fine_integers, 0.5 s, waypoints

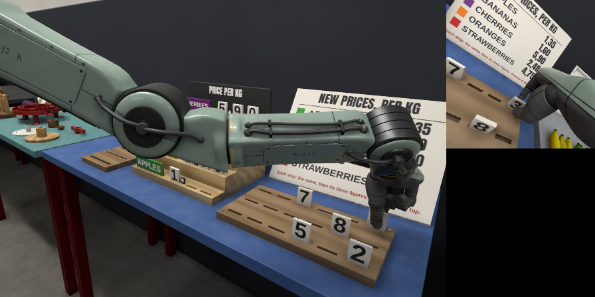R 771 -393 53, 15 3 -99, 97 19 16, 6, tips 19 38 149, 21 74 150, 8 53 90, -13 48 80. Base. Camera 189 -633 369, 56 77 -31, 81 -58 2
77073,-39322,5253,19265,23455,1815,603,1928,3842,14898,2096,7440,15008,806,5271,8971,-1340,4839,7959,0,0,0

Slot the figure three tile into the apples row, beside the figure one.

77091,-39231,5019,19260,23453,1805,0,1937,4749,14904,2214,6694,15023,801,5252,8916,-1340,4835,7912,-20,-1,0
